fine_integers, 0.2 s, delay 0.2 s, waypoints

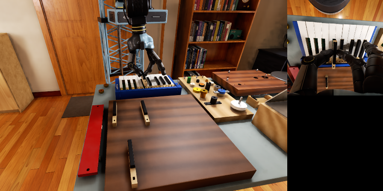R 514 -100 65, 3 9 -100, 26 96 9, 5, tips 0 -16 175, 30 95 176, 0 12 177, -30 95 177. Camera 1136 -387 337, -78 37 -51, 42 91 1
51396,-10025,6459,4039,30895,1431,520,0,-1607,17508,3034,9469,17618,0,1243,17745,-3034,9466,17659

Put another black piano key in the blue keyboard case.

51396,-10068,6507,4039,30907,1434,0,0,-544,17126,3034,9515,17595,0,-350,17050,-3034,9456,17667
